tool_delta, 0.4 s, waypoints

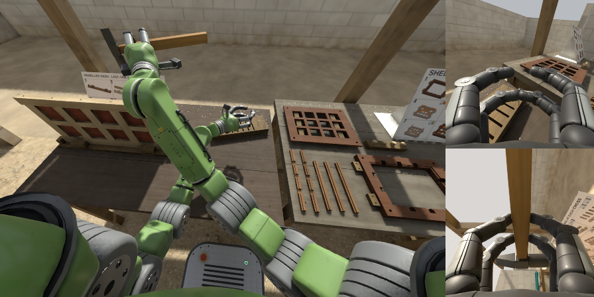R -235 185 513, -33 -5 94, -2 100 5, 19, tips 18 -15 146, 18 20 146, -18 19 146, -18 -13 145. L 119 476 564, 80 4 60, 60 -13 -79, 21, tips 18 22 141, 18 -15 136, -18 -6 131, -18 5 131. Base. Head 6 53. Camera 1395, 0 80 60, 100 0 0

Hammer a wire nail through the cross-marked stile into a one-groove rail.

R501499500500500500485t500532482i500455473m500456472r500540474 L559492403494508493501i500500500m500502499r500498499 B500500500
